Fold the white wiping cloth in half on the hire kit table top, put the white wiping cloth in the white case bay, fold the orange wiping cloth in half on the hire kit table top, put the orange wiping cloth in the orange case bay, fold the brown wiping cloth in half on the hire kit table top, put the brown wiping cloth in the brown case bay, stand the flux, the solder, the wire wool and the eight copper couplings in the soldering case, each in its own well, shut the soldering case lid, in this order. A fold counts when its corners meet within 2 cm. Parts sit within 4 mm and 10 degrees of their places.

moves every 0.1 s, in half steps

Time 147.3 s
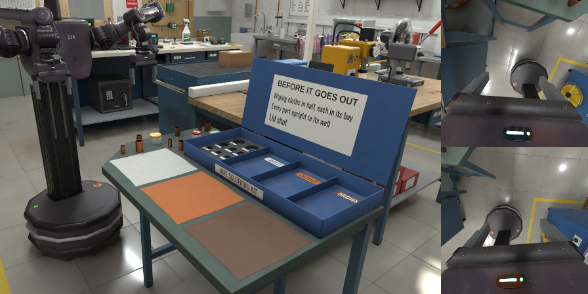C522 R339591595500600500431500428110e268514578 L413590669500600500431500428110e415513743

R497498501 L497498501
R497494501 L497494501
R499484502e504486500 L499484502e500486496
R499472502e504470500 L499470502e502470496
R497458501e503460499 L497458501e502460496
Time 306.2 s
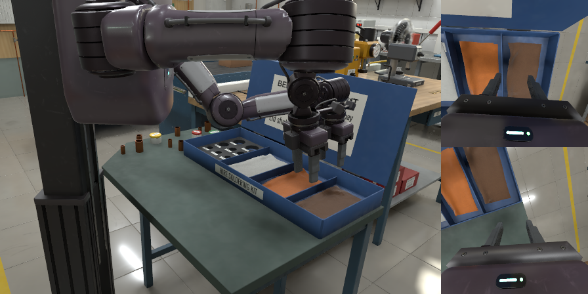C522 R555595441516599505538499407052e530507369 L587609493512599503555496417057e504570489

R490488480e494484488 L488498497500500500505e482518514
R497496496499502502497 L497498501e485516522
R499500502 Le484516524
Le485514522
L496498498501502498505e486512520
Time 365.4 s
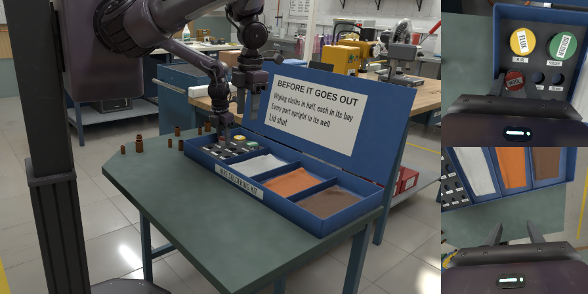C522 R521573488499600500549500413053e519483416 L509632591513599511560500420041e436529604

hold
hold
hold
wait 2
L498492499
L498486499
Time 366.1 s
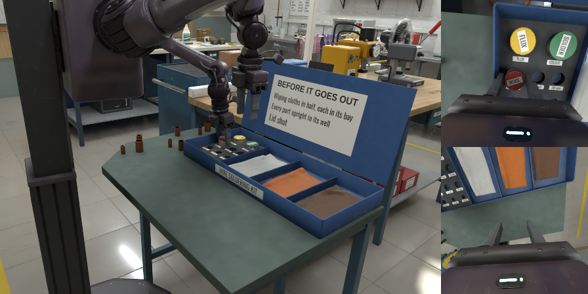C522 R521573488499600500549500413053e519483416 L509632591513599511560501420047e436529604

L500476500
L500470500
L497462501
L496460505
L492458516
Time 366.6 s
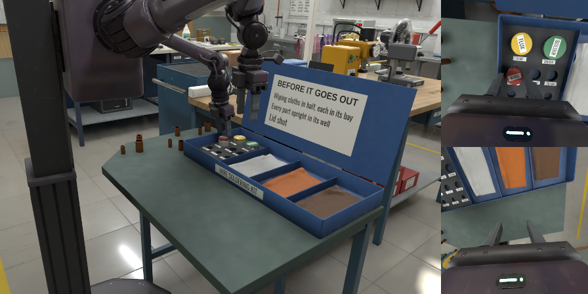C522 R521573488499600500549500413053e519483416 L509623592513599511560501420047e434526606

L488460534
L479472559
L472484578
L468494587e466488515
L467500588e470488512
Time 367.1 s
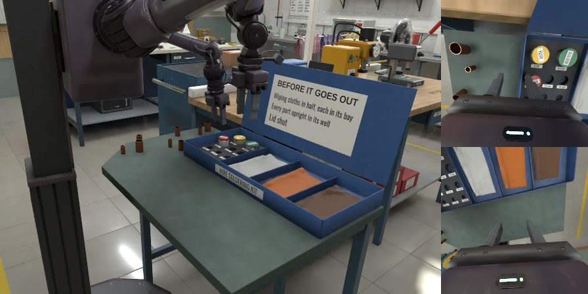C522 R521573488499600500549500413053e519483416 L503617609513599510560500420047e425522610

L466500590
L467500588
L469502585
L471502579
L473502571501498498500
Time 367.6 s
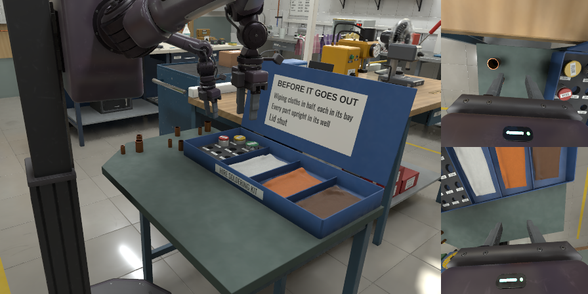C522 R521573488499600500549500413053e519483416 L495618633513599510560500420047e417521613

L475502561
L482508547
L488514534500500500500
L495518520
L498516510
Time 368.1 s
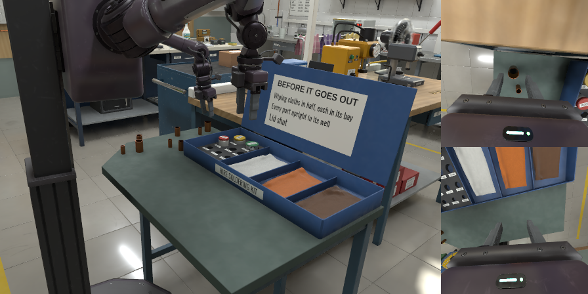C522 R521573488499600500549500413053e519483416 L491621646514599510560500420047e417523612

L498508504e515500496
hold
hold
hold
L499504497
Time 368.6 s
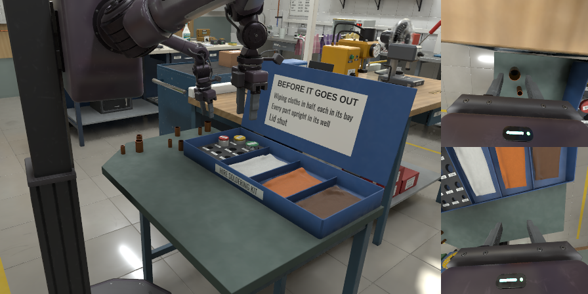C522 R521573488499600500549500413053e519483416 L491623647514598510560500420047e418522612

L499510497
L499516497
L499520497
L497522496
L499520497
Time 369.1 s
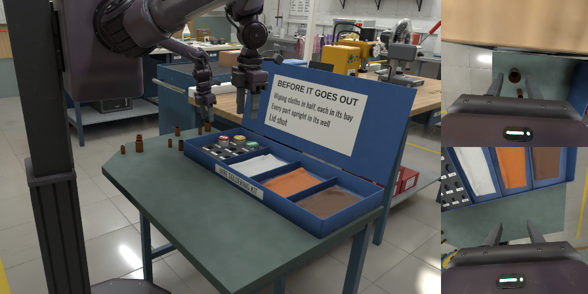C522 R521573488499600500549500413053e519483416 L491628647514599510560500420047e420525611

L499518497
L499518497
L499516497
L499514497
L497510496
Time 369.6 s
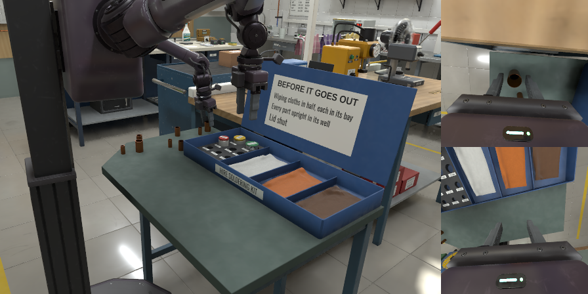C522 R521573488499600500549500413053e519483416 L491633646514599510560500420047e422528610

L497504496
hold
L498498499
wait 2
L499498497500500500497
L499498497500500500496
L497498496502500501508
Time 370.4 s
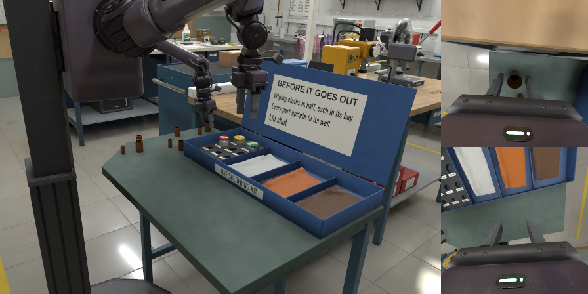C522 R521573488499600500549500413053e519483416 L491634646514599510560500420047e422528610

hold
L498496499500500500500
L498496499500500500497
hold
hold
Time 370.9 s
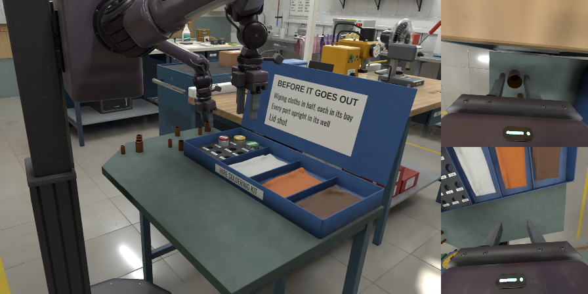C522 R521573488499600500549500413053e519483416 L491634646513599511560501420040e422528610

L499498497500500500497
hold
L499498497500500500497
hold
L497498496500500500497
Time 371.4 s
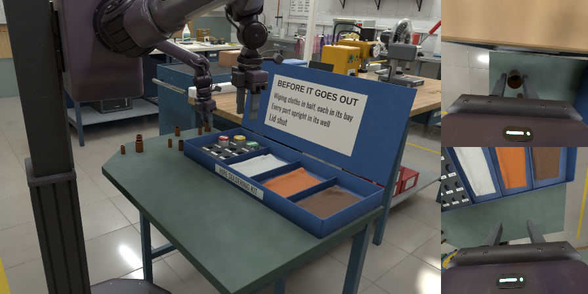C522 R521573488499600500549500413053e519483416 L491634646513599511560500420031e422528610

hold
L498496499500500500497
hold
L499498497
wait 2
L499490497
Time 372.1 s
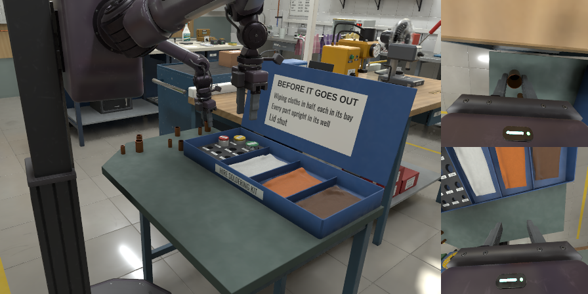C522 R521573488499600500549500413053e519483416 L491634646513599510560500420029e422528610

L496480498
L498468499501500498500
L499458497
L501446494
L502440492
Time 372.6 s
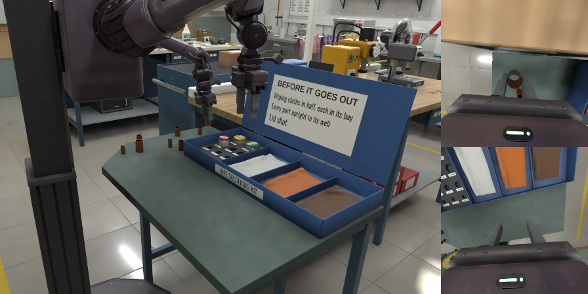C522 R521573488499600500549500413053e519483416 L491625646514598511560500420029e419524612

L503448488e498474504
L504464482
L510480469
L513492458
L522496444
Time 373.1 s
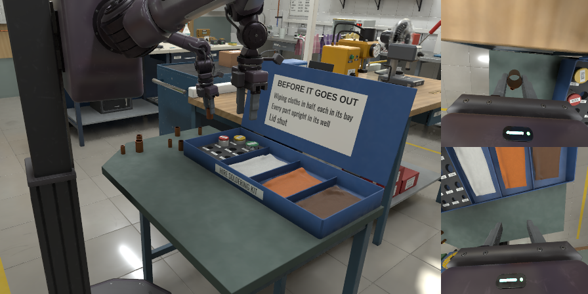C522 R521573488499600500549500413053e519483416 L494617640514598511560500420029e417520613

L525494432
L530494422500502500500
L537494413e534502489
L539492408e542500487
L541490404e545502484
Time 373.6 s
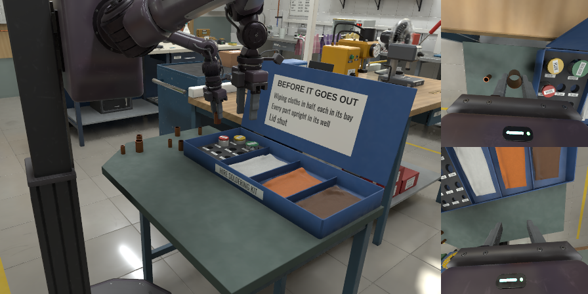C522 R521573488499600500549500413053e519483416 L503616619514598511560500420029e423520611

L542492402e554504479
L543496401
L542498402
L540498406
L538498414498500499500
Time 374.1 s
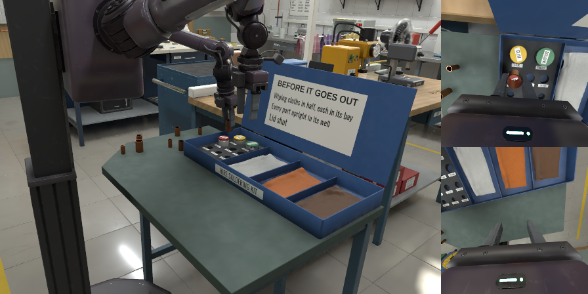C522 R521573488499600500549500413053e519483416 L515615592514598511560500420029e438523604

L535498421e556504462
L529498430
L526498441
L520500454
L512506466
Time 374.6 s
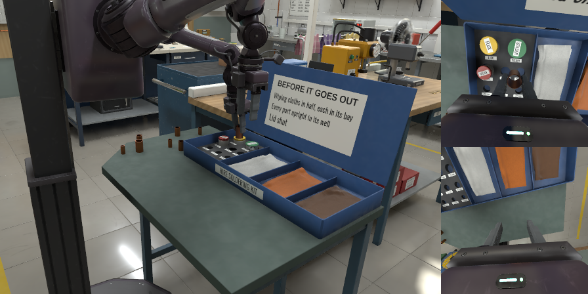C522 R521573487499600500549501413053e519483416 L524615574514598510560500420029e449524596

L507520477
L504534482
L502536490
L500530496
L497524501
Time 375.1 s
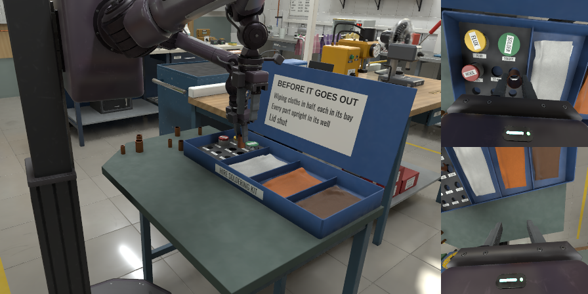C522 R521573487499600500549501413053e519483416 L526623570514599510560500420029e452529592

L496522500
L496516500
L498508499
hold
hold
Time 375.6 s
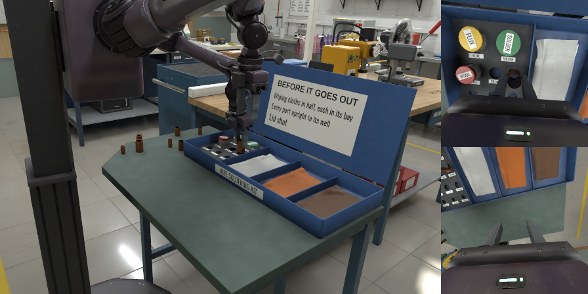C522 R521573487499600500549501413053e519483416 L526627570514598510560500420029e452531591

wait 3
L496498503
hold
L496498500
hold
hold
